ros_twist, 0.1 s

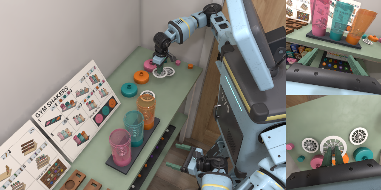R 287 -480 114, 0 0 -100, 59 80 0, 11. L 300 33 61, 78 -54 -31, -57 -82 1, 96. Base. Camera 500 602 1106, -7 -67 -74, -99 11 0

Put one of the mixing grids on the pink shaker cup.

right_twist: {linear: {x: 0.010, y: -0.001, z: -0.011}, angular: {x: 0.00, y: 0.00, z: 0.00}}
right_gripper: {position: 0.000}
left_twist: {linear: {x: 0.000, y: 0.000, z: 0.000}, angular: {x: 0.00, y: 0.00, z: 0.00}}
left_gripper: {position: 0.096}
cmd_vel: {linear: {x: -0.005, y: 0.000}, angular: {z: 0.00}}
